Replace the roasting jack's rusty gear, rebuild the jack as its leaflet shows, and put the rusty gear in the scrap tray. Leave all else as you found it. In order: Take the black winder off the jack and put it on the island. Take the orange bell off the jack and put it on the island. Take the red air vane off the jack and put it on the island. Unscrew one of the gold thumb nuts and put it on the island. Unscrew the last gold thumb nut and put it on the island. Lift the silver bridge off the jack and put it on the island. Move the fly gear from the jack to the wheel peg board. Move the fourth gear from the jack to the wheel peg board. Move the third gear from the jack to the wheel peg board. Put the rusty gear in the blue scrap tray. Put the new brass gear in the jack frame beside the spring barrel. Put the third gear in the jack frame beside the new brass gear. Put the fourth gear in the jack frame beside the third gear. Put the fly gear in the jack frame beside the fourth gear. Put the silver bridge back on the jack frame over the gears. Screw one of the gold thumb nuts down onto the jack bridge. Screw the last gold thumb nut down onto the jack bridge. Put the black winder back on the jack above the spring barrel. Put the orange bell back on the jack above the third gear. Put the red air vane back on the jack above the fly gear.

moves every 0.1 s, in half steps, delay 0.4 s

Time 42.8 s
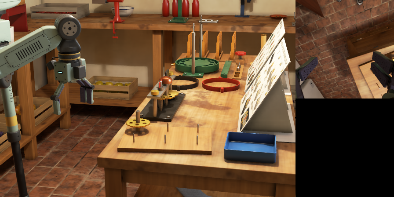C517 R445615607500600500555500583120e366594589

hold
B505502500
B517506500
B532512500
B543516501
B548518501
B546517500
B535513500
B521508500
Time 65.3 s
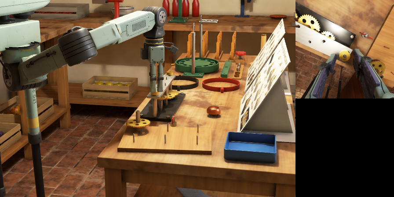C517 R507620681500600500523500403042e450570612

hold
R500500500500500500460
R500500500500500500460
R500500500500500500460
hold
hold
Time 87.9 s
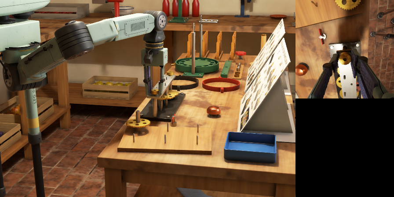C517 R507622681500600500405500532028e448565613

R502500500500456500500
R500500500500418500500
R500500500500398500500e517542491
R500500500500394500500
R500500500500394500500
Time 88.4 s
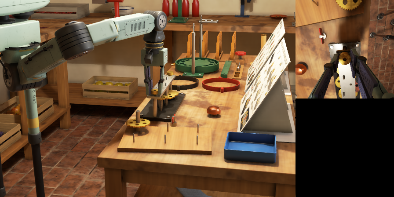C517 R507622681500600500404500527027e448565613

R500500500500394500500
R500500500500398500500
R500500500500396500500
R500500500500396500500e502506500
R500500500500394500500
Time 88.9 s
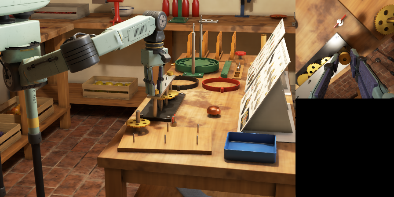C517 R508622681500600500422500438027e452575611

R500500500500396500500
R500500500500394500500e500500500
R500500500500394500500e496490500
R500500498500396500500
R500500498500398500500e500500500
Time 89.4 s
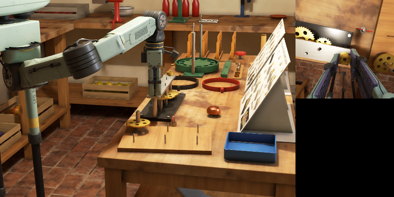C517 R508622681500600500506500400027e454579611

R500500498500394500500
R500500500500396500500e498494500
R500500498500396500500e496490500
R500500498500394500500
R500500498500394500500e498496500
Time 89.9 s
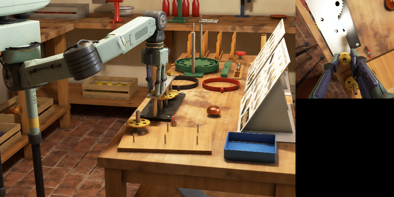C517 R508622681500600500586500449027e454580611

R500500498500396500500e498494500
R500500500500396500500e500500500
R502500500500396500500e498496500
R500500500500404500500
R500496500500438500500
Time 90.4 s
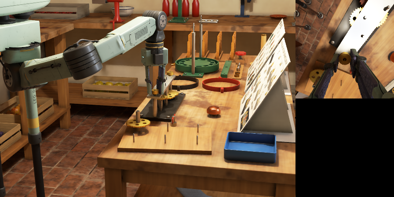C517 R507622681500600500591500542027e454580611

R500494500
hold
R500498500
hold
hold
